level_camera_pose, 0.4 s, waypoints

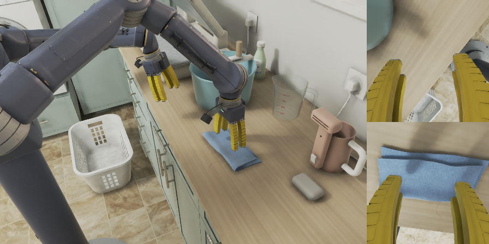R 104 694 760, 1 100 0, 47 -1 -89, 81. L -107 640 980, 25 96 -12, -46 1 -89, 78. Camera 740, -5 63 78, 100 7 0
R526673440501600500547499411081 L473660495525596488454501411078

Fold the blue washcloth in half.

R526671440500600500547499411080 L473660495525596488453501411078
